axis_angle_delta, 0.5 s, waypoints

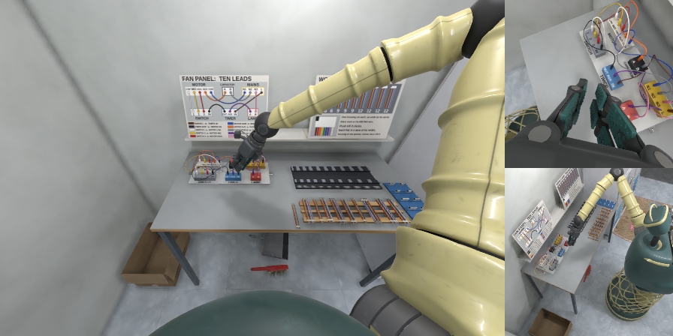R 684 -147 182, 28 40 -87, 55 -81 -19, 18. Base. Head -18 40. Camera 131 -28 638, 73 -24 -64, -31 -95 0

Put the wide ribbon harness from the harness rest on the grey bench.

position: -7.5 -14.1 -2.3; rotation: 0.06 -0.33 0.94 35.1
base: 0.0 0.0 0.0
